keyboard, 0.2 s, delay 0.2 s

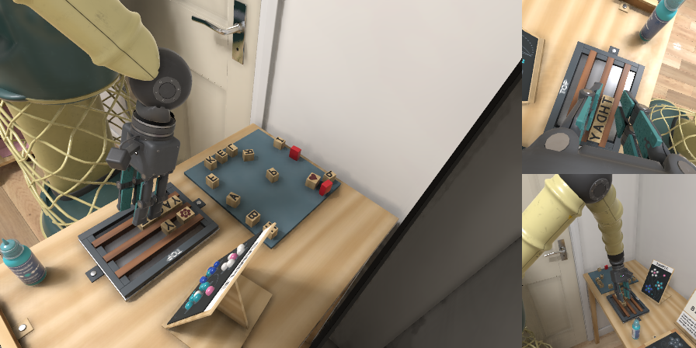R -169 461 353, -22 94 -26, -76 0 64, 33. Camera 536, 7 71 70, 99 -10 0

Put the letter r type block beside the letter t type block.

> d39 r1 w39 q11 x1
